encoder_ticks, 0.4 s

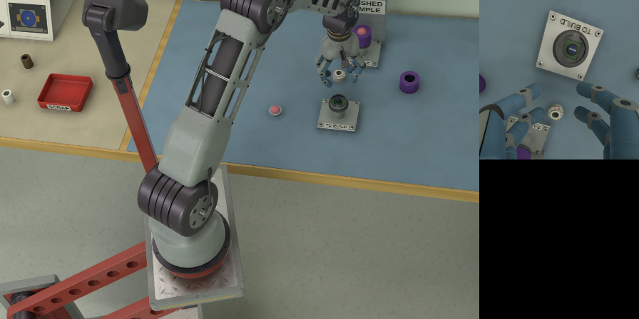R joints -46 43 92 0 45 -134, 691 439 917, 0 0 -100, -100 1 0, 45, tips 18 -30 147, 18 31 147, -18 28 146, -18 -28 147. Torso joints 445. Base. Camera 427 -897 2412, -2 60 -80, 99 -13 -11
1525,2537,3097,2049,2558,528,45,18,-30,147,18,31,147,-18,28,146,-18,-28,147,445,0,0,2048

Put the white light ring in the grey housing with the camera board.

1501,2638,2980,2049,2573,471,47,18,-31,146,18,32,147,-18,31,147,-18,-30,147,445,0,0,2048
